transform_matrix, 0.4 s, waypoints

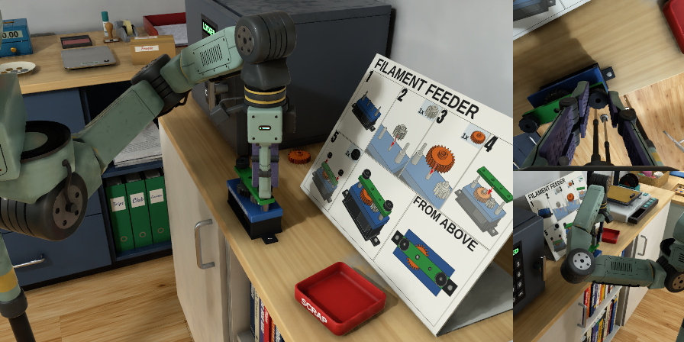R 584 -41 965, 0 -1 -100, -34 -94 1, 24. Base. Camera 343 -724 1405, 27 82 -50, 95 -31 0
matrix: 0.940 -0.340 0.002 0.584 -0.340 -0.940 -0.010 -0.041 0.005 0.009 -1.000 0.965; gripper: 0.024
base: 0.000 0.000 0.000

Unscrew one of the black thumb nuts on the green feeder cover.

matrix: 0.954 0.299 0.007 0.584 0.299 -0.954 -0.005 -0.041 0.005 0.007 -1.000 0.965; gripper: 0.000
